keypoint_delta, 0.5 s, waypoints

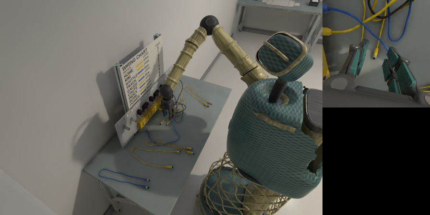R 7 1027 971, 5 100 4, 73 -1 -68, 42. Base. Camera 1109, -3 70 71, 100 5 0

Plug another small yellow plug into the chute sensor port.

R498553491508501471473501507 B500500500
